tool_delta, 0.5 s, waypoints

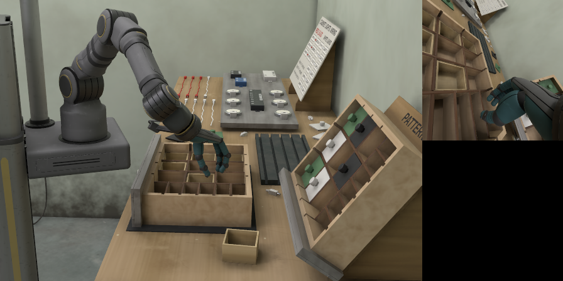R 11 483 1218, 19 98 -8, 81 -11 57, 21, tips 13 22 105, 18 56 105, 3 56 105. Base. Camera 593, 0 32 95, 100 -1 0

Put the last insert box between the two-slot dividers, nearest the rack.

R365430518515487568499t500500500i500500500m500499500
